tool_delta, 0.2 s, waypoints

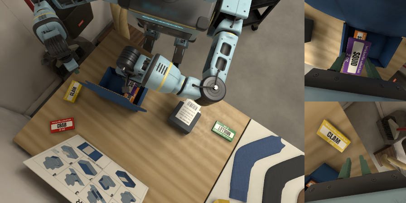R -339 884 419, 0 100 1, -59 0 81, 26. L -53 819 330, 1 100 0, -92 1 39, 57. Base. Camera 1766, 4 96 28, 100 -4 0

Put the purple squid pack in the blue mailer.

R500500500500501500500 L515572521499500499495 B500500500
